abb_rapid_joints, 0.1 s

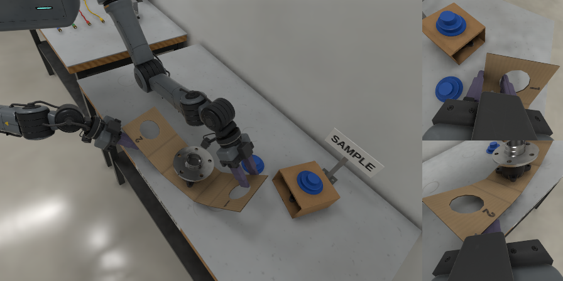R joints 30 5 -56 92 -38 -35 38, 443 219 31, 28 78 -56, 94 -34 0, 0. L joints 33 13 8 79 15 -70 0, 705 479 103, 62 32 -72, 46 -89 0, 39. Torso joints 407. Base. Camera 954 155 710, -52 35 -78, 40 91 14
T_ROB_R: MoveAbsJ [30.1,5.5,-55.7,91.7,-37.7,-34.6,38.4], vmax, fine, tool0;
T_ROB_R: g_MoveTo 0.0;
T_ROB_L: MoveAbsJ [33.0,12.5,8.1,78.5,14.9,-69.8,-0.2], vmax, fine, tool0;
T_ROB_L: g_MoveTo 39.2;
Set_torso [406.9];
Set_base [0.0,0.0,0.0];

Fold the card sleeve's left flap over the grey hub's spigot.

T_ROB_R: MoveAbsJ [30.0,5.4,-55.8,91.8,-37.6,-34.7,38.4], vmax, fine, tool0;
T_ROB_L: MoveAbsJ [27.3,12.3,7.4,87.9,16.6,-69.2,0.2], vmax, fine, tool0;
T_ROB_L: g_MoveTo 36.1;
Set_base [0.0,-0.2,0.0];
